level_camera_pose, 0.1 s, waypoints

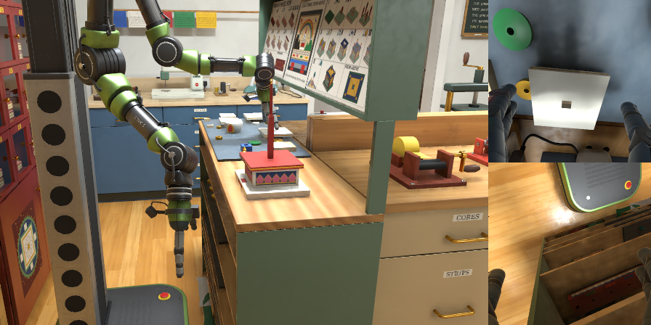R -145 531 963, 4 98 21, 2 -21 98, 126, tips 0 -88 137, 12 87 138, -12 87 138. L 100 345 1634, 17 98 3, -18 0 98, 126, tips 0 75 145, 12 -74 146, -12 -75 147. Base. Camera 1277, 0 30 95, 100 -1 0
R464633491504598521502479598126t500500500i500500500m500500500 L525586659517598503482500598126t500500500i500500500m500500500 B500500500

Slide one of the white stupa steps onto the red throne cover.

R463633491504598521502479598126 L525586658m500501500
